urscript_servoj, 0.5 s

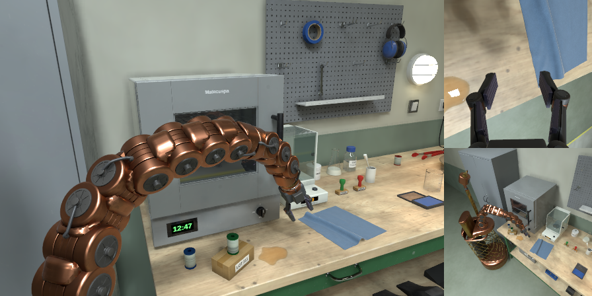R joints -4 14 23 15 -39 15 -57, 704 -310 117, 42 -21 -88, 55 -72 43, 61. Torso joints 637. Camera -223 -458 612, 87 42 -27, 42 -91 -3
servoj([-0.0738, 0.2477, 0.4046, 0.2547, -0.6805, 0.2573, -0.9883])
rq_move(94)
set_torso([0.637])

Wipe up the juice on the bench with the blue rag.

servoj([0.0813, 0.3768, 0.2741, 0.1414, -0.1768, 0.2599, -1.5857])
